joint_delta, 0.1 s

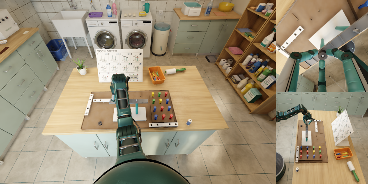R joints -16 37 80 7 -77 171, 607 166 1059, 0 0 -100, -90 -44 0, 29, tips 0 -22 152, 19 11 152, -21 12 153. Torso joints 822. Base. Head 5 49. Camera 108 6 1714, 66 5 -75, 8 -100 0

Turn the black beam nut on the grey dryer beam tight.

R500499502500497500508t500496500i505503499m497502500 B500500500
